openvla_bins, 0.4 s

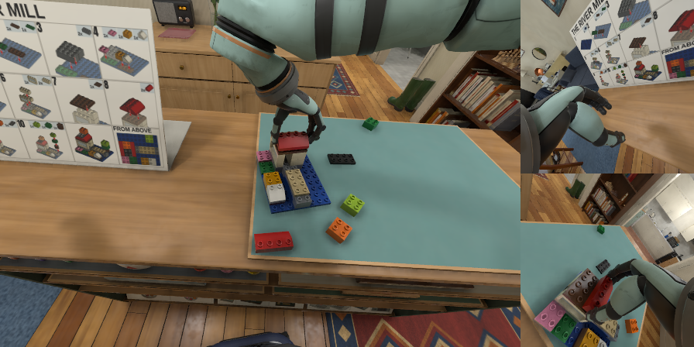R 66 -73 384, -6 64 76, 98 -12 18, 59, tips 13 3 105, 18 75 106, 4 75 105. L -366 7 224, -5 64 77, 74 54 -40, 44, tips 12 -11 104, 18 -67 105, 3 -67 105. Base. Head -9 32. Camera 346, 5 -64 -77

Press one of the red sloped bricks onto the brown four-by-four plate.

128 129 130 129 129 126 139 128 128 128 128 128 128 128 128 128 128 128 128 128 128 128 140 128 128 128 128 128 128 128 128 128 128 128 128 128 128
